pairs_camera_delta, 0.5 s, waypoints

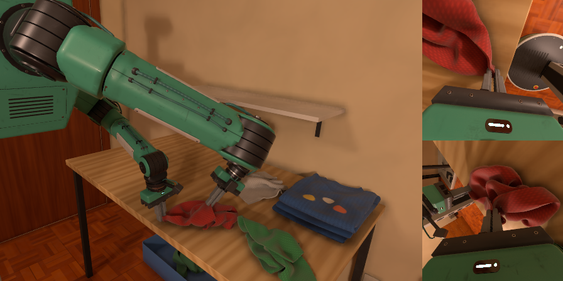R -3 213 967, -62 78 8, 74 54 41, 3. L -173 264 979, 4 92 40, -68 32 -66, 6. Base. Camera 584, 4 -95 -32

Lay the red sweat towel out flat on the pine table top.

R: position x=+1 y=-44 z=-24 rotation rx=+4.4 ry=+1.4 rz=+1.3 grip=-2 | L: position x=-1 y=-69 z=-7 rotation rx=-0.2 ry=-0.2 rz=+0.5 grip=-2 | base forward=+0 left=+0 turn_left=+0.0
